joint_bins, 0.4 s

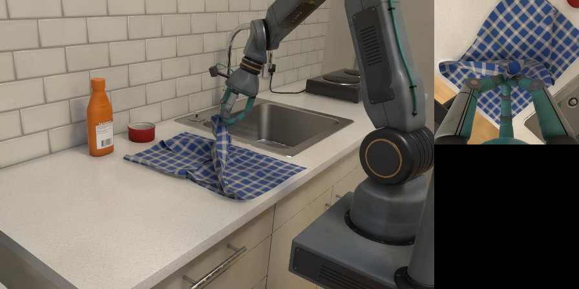R joints 13 18 113 13 49 31, 527 -36 1049, 23 24 -94, 28 -94 -17, 0, tips 0 -10 145, 5 5 144, -5 2 142. Torso joints 536. Camera -139 882 1412, 56 -74 -36, -78 -62 5

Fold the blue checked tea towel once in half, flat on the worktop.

172 132 141 171 166 1 0 128 128 128 128 128 128 128 128 128 128
